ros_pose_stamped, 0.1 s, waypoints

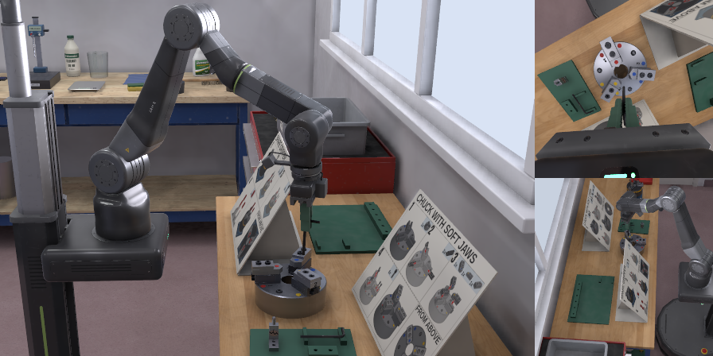R 516 -280 206, 4 8 -100, 34 94 9, 5. Base. Camera 332 -1647 805, 6 94 -33, 100 -6 1
pose: {position: {x: 0.5157, y: -0.2801, z: 0.2062}, orientation: {x: 0.173, y: 0.984, z: 0.045, w: 0.015}}
gripper: {position: 0.0054}
base: {forward: 0.0000, left: 0.0000, turn_left: 0.000}

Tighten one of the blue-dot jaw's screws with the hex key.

pose: {position: {x: 0.5161, y: -0.2599, z: 0.2042}, orientation: {x: 0.515, y: 0.855, z: 0.063, w: -0.018}}
gripper: {position: 0.0003}
base: {forward: -0.0004, left: -0.0001, turn_left: 0.000}
